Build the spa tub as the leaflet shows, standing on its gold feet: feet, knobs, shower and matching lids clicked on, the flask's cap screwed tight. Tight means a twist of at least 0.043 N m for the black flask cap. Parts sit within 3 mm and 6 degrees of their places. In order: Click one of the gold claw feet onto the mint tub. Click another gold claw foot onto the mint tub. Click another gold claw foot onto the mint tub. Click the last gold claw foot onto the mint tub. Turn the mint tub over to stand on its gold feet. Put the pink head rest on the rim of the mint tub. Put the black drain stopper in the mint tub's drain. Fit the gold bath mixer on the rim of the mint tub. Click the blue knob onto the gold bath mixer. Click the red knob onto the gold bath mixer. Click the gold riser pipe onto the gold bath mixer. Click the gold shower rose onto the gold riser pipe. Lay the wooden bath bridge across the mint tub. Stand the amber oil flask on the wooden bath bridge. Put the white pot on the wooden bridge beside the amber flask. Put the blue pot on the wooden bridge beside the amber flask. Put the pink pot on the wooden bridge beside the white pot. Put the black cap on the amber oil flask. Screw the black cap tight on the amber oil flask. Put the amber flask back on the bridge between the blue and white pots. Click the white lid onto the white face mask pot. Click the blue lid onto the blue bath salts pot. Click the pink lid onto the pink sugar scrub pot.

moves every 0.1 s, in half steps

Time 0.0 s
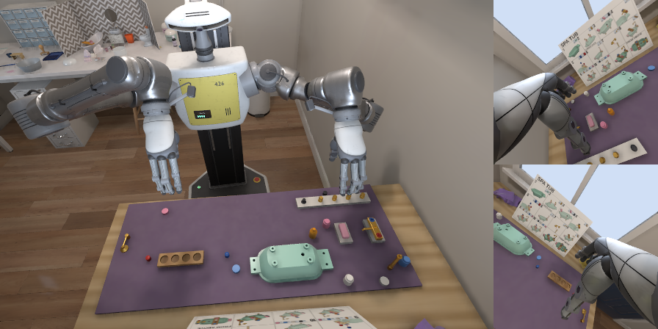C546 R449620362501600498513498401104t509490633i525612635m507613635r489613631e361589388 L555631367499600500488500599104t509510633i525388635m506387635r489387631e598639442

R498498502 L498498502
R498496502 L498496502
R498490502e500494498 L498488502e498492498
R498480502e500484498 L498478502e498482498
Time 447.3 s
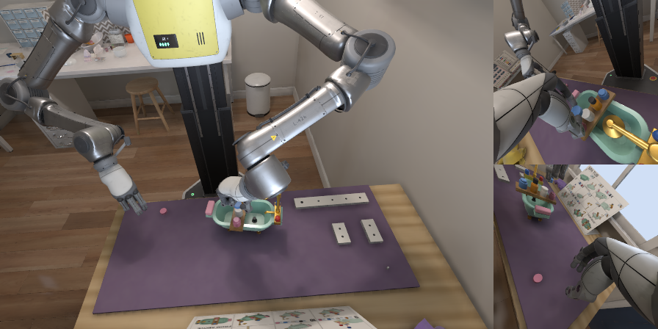C546 R403666371502600499563498423039t514523634i526578635m507579635r489544571e313600435 L485653358499600501584501446010t517468622i519432623m507452570r489454562e564565394

L513498589502528500500e523494518
L510512575504528500500
L504522548504522500500
L502526522502514500500
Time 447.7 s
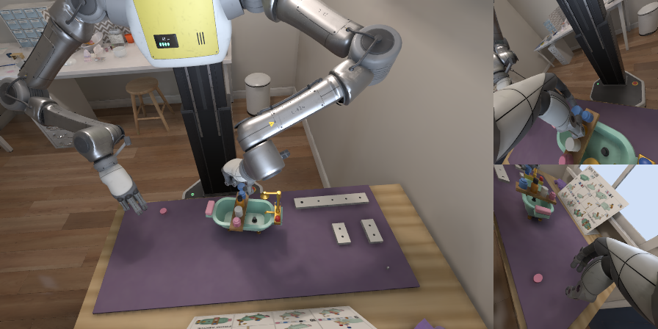C546 R403666371502600499563498423039t514523634i526578635m507579635r489544571e313600435 L487654376499600502571502429010t517468622i518432624m507452570r489454562e568565397

L501524508500508500500
L502516502
L502508502
L502504502
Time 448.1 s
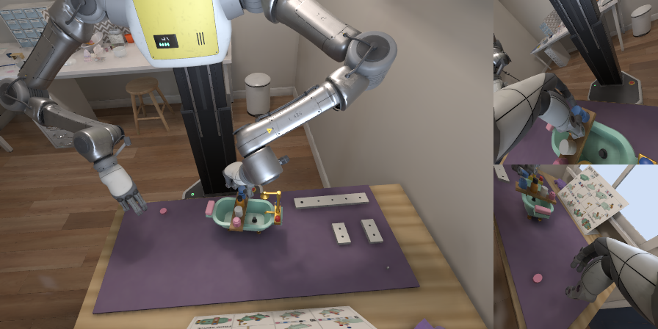C546 R403666371502600499563498423039t514523634i526578635m507579635r489544571e313600435 L487658377499600502568502427010t517468622i518432624m507452570r489454562e566568397

L500502502
hold
hold
hold
hold
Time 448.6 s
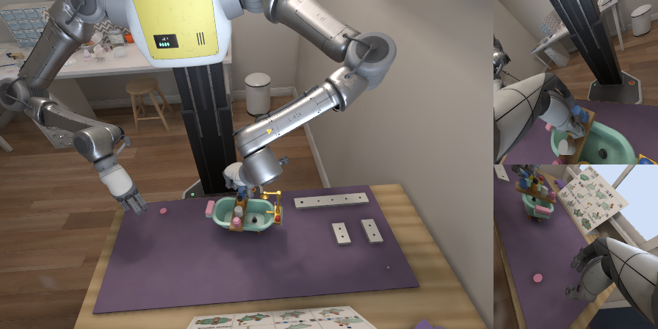C546 R403666371502600499563498423039t514523634i526578635m507579635r489544571e313600435 L487659377499600502568502427010t517468622i518432624m507452570r489454562e566568397

L500502502502500500500
L500504500502500502500
L500504500502500502500
L500502502
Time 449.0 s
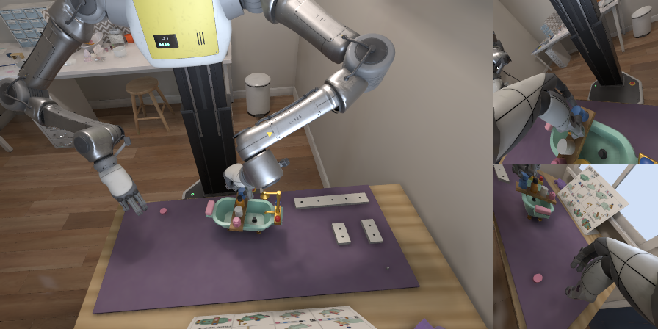C546 R403666371502600499563498423039t514523634i526578635m507579635r489544571e313600435 L487660377498600504568504427010t517468622i518432624m507452570r489454562e566569397

hold
Lt500495498i501505498
Lt500495498
Lt500495498
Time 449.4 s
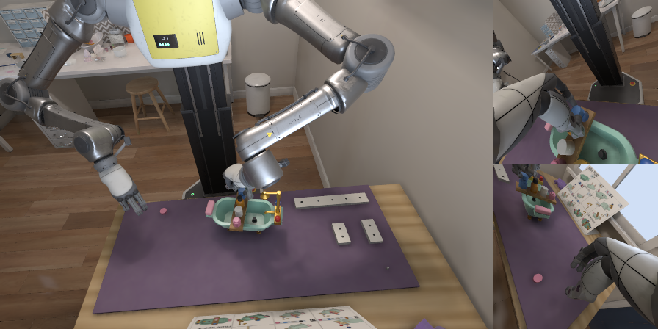C546 R403666371502600499563498423039t514523634i526578635m507579635r489544571e313600435 L487660377498600504568504427009t517468622i518432624m507452570r489454562e566569397

Lt500496499
Lt500496499
Lt500496499
Lt500496499
Lt500496499
L502502502t500496499
